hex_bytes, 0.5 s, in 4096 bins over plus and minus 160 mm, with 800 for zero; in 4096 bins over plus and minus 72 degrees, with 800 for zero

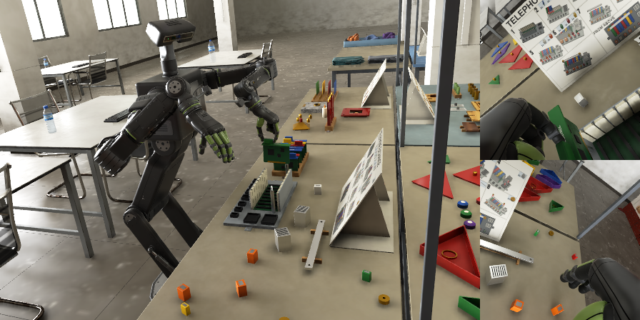R -115 419 1147, 0 100 0, 78 0 -62, 96, tips 15 -12 123, 21 106 124, 4 106 125, -13 107 122, -28 104 102. L 64 530 1570, -6 100 3, -95 -7 32, 20, tips 15 -23 124, 15 -71 125, 6 -45 63, -10 -42 56, -22 -42 51. Base. Camera 756, -4 36 93, 100 10 0

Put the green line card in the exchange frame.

8057FE7FE8008008000008008008008008008008008008008008008008008008007F67F1886800800800F2D800800800800800800800800800800800800800800800800800800
